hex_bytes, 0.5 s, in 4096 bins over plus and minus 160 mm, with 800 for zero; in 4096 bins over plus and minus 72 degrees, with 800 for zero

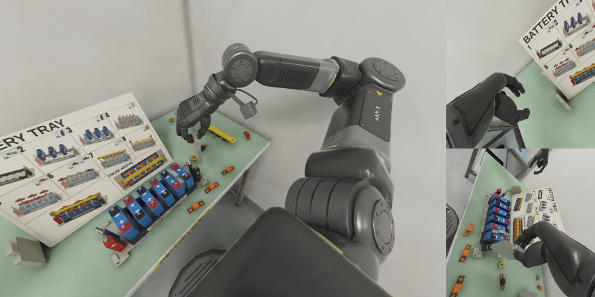R -69 307 321, -8 98 19, -92 0 -39, 7, tips 15 36 124, 23 58 125, 6 58 125, -10 43 56, -22 42 51. L -541 315 13, 0 100 0, 67 0 -75, 36, tips 15 -21 124, 24 -72 125, 6 -72 126, -10 -40 66, -21 -39 59. Base. Head -42 45. Camera 531, 3 74 67, 100 -4 0

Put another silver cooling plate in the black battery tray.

912CB676C77F8005D8FFF8008008008008008008008008008008008008008008007F87FC805800800800A04800800800800800800800800800800800800800800800800800800800800
